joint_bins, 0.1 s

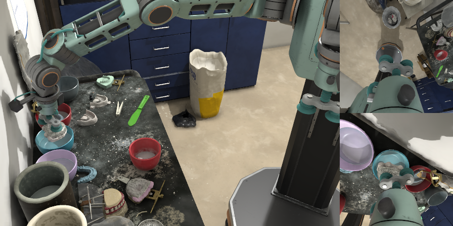R joints 106 33 -34 49 -25 -47 -18, 558 -696 94, 0 -17 -99, 0 -99 17, 0. L joints 145 -8 49 80 48 -62 1, 518 -21 372, 0 0 -100, 0 -100 0, 40. Torso joints 679. Camera 1064 -10 761, -68 -39 -63, -49 87 -1

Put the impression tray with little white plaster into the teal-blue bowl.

124 127 129 128 130 133 129 0 128 128 128 128 128 128 128 255 128
